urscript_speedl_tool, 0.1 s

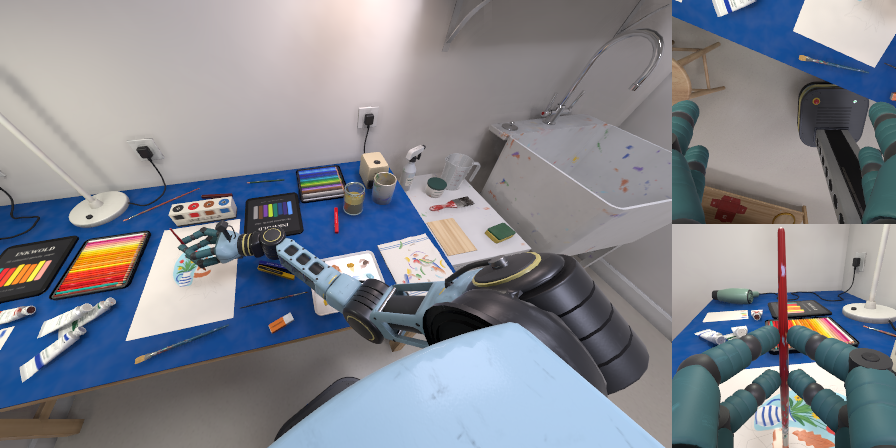R -381 485 338, -100 0 -7, -7 0 100, 3, tips 19 -10 131, 19 10 131, -19 10 131, -19 -10 131. L -502 210 78, 0 100 0, 83 0 56, 112, tips 19 66 131, 19 -66 131, -19 -66 131, -19 66 131. Base. Head -34 49. Camera 613, 0 75 66, 100 0 0

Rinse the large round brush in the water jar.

speedl(in_tool([0.094, 0.019, -0.055, -0.13, -0.01, 0.00]), a=5) # right
rq_move(255) # right
set_thumb([0.000, 0.000, 0.000]) # right
set_index([0.000, 0.000, 0.000]) # right
set_middle([0.000, 0.000, 0.000]) # right
set_ring([0.000, 0.000, 0.000]) # right
speedl(in_tool([0.000, 0.000, 0.000, 0.00, 0.00, 0.00]), a=5) # left
rq_move(0) # left
set_thumb([0.000, 0.000, 0.000]) # left
set_index([0.000, 0.000, 0.000]) # left
set_middle([0.000, 0.000, 0.000]) # left
set_ring([0.000, 0.000, 0.000]) # left
set_base([0.000, 0.000, 0.00])
set_head([0.00, 0.00])
